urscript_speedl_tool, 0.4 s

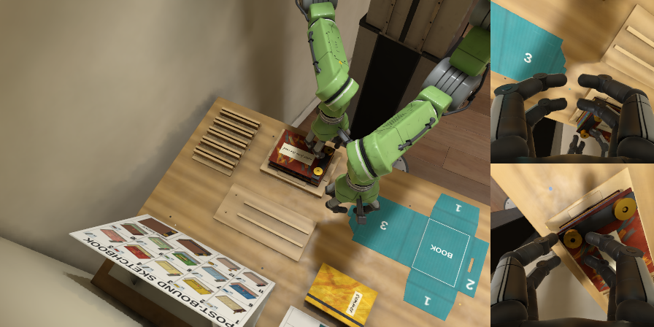R 142 942 527, 0 100 0, -86 0 -51, 35, tips 19 -26 147, 18 25 147, -18 25 147, -18 -25 147. L 176 897 330, 0 100 0, -100 0 7, 12, tips 18 14 131, 18 -14 131, -18 -14 131, -18 14 131. Base. Camera 1014, -8 89 45, 100 9 0

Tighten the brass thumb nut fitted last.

speedl(in_tool([-0.005, 0.000, 0.000, 0.00, 0.00, 0.00]), a=5) # right
rq_move(185) # right
set_thumb([0.000, 0.000, 0.000]) # right
set_index([0.000, 0.000, 0.000]) # right
set_middle([0.000, 0.000, 0.000]) # right
set_ring([0.000, 0.000, 0.000]) # right
speedl(in_tool([0.000, 0.000, -0.001, 0.00, 0.00, 0.00]), a=5) # left
rq_move(231) # left
set_thumb([0.000, 0.000, 0.000]) # left
set_index([0.000, 0.000, 0.000]) # left
set_middle([0.000, 0.000, 0.000]) # left
set_ring([0.000, 0.000, 0.000]) # left
set_base([0.000, 0.000, 0.000])
